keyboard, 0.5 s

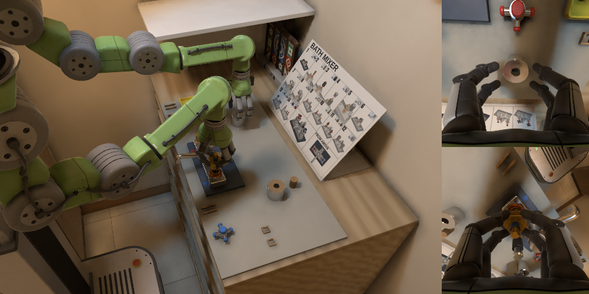R -17 777 692, 0 100 0, -93 0 36, 15, tips 18 -15 146, 18 15 146, -18 15 146, -18 -16 146. L 65 822 979, 0 100 0, -33 0 94, 55, tips 19 36 146, 18 -35 147, -18 -35 146, -18 35 147. Base. Camera 896, 0 72 69, 100 0 0

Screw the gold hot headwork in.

R> a1 f19 s1 x14 index 0 -1 0
